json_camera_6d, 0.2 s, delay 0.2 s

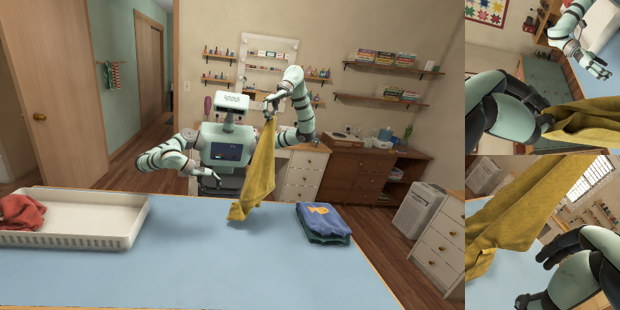R -90 132 859, 25 88 41, 97 -25 -6, 43, tips 13 11 104, 18 67 105, 3 67 105. L 152 -145 820, -2 100 -2, 92 2 38, 0, tips 15 -41 101, 19 -50 106, 4 -43 103. Base. Camera 1514, 11 -91 -41
{"right": {"position": [-0.090, 0.132, 0.859], "rotation": [-0.044, -0.411, 0.910, 0.967, -0.246, -0.064], "gripper": 0.043, "thumb": [0.013, 0.011, 0.104], "index": [0.018, 0.067, 0.105], "middle": [0.003, 0.067, 0.105]}, "left": {"position": [0.152, -0.145, 0.820], "rotation": [-0.381, 0.016, 0.925, 0.925, 0.025, 0.380], "gripper": 0.000, "thumb": [0.015, -0.041, 0.101], "index": [0.019, -0.050, 0.106], "middle": [0.004, -0.043, 0.103]}, "base": [0.000, 0.000, 0.000]}

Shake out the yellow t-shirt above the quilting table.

{"right": {"position": [-0.092, 0.131, 0.855], "rotation": [-0.053, -0.413, 0.909, 0.967, -0.249, -0.057], "gripper": 0.043, "thumb": [0.013, 0.011, 0.104], "index": [0.018, 0.067, 0.105], "middle": [0.003, 0.067, 0.105]}, "left": {"position": [0.148, -0.148, 0.819], "rotation": [-0.187, 0.069, 0.980, 0.982, 0.028, 0.186], "gripper": 0.000, "thumb": [0.018, -0.068, 0.082], "index": [0.016, -0.022, 0.090], "middle": [0.004, -0.034, 0.098]}, "base": [0.000, 0.000, 0.000]}
